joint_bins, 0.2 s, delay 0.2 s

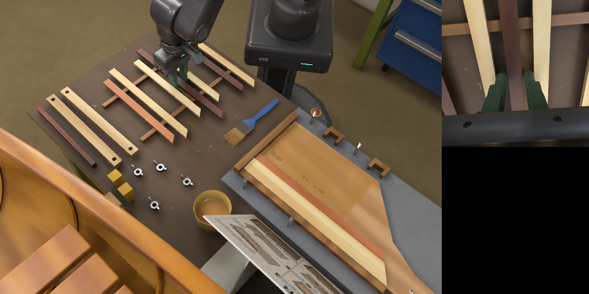R joints 37 36 105 0 38 -91, 342 -291 26, 0 0 -100, 81 -58 0, 24. Torso joints 447. Base. Camera 1040 -97 846, -52 -6 -85, -14 99 2

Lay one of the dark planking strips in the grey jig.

128 128 128 128 128 128 0 128 128 128 128
